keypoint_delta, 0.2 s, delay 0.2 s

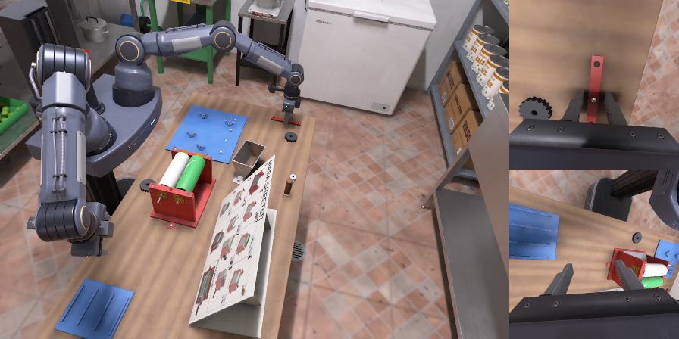R -306 727 428, -3 91 42, -7 -42 90, 72. L 220 924 1169, 0 100 0, 23 0 97, 36. Base. Camera 933, 6 73 68, 100 -8 0

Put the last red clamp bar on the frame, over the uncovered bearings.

R500500500500500500500500500 L500505499
